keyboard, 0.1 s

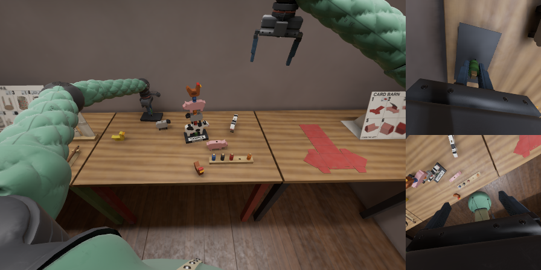R 236 194 572, 0 100 0, 96 0 -30, 110. L -386 681 930, 1 100 0, -5 0 -100, 21. Base. Camera 739, 0 70 71, 100 0 0

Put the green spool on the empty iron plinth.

L> f2 w1 x21
